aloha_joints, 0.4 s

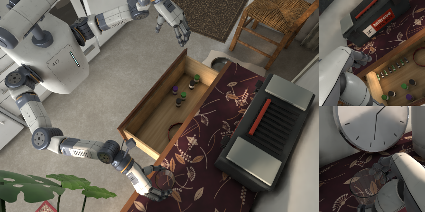R joints 80 24 -63 54 -144 43 -87, 748 -143 291, 59 53 -61, 74 -66 14, 61, tips 15 8 125, 21 85 125, 4 83 125, -12 80 122, -27 81 109. L joints 107 45 -45 77 67 -115 21, 474 280 467, 0 0 -100, -100 0 0, 96, tips 15 12 123, 21 -106 124, 4 -106 125, -13 -107 122, -28 -104 102. Torso joints 304. Camera 804 -212 1053, -29 35 -89, 81 58 -3
[1.868, 0.777, -0.783, 1.337, 1.171, -2.012, 0.370, 1.00, 0.015, 0.012, 0.123, 0.021, -0.106, 0.124, 0.004, -0.106, 0.125, -0.013, -0.107, 0.122, -0.028, -0.104, 0.102, 1.399, 0.415, -1.096, 0.936, -2.511, 0.754, -1.513, 0.64, 0.015, 0.008, 0.125, 0.021, 0.085, 0.125, 0.004, 0.083, 0.125, -0.012, 0.080, 0.122, -0.027, 0.081, 0.109, 0.304]

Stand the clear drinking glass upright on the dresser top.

[1.867, 0.777, -0.783, 1.338, 1.171, -2.012, 0.370, 1.00, 0.015, 0.012, 0.123, 0.021, -0.106, 0.124, 0.004, -0.106, 0.125, -0.013, -0.107, 0.122, -0.028, -0.104, 0.102, 1.406, 0.415, -1.095, 0.937, -2.507, 0.760, -1.516, 0.47, 0.016, 0.029, 0.123, 0.021, 0.072, 0.125, 0.004, 0.075, 0.124, -0.012, 0.078, 0.122, -0.027, 0.080, 0.109, 0.304]
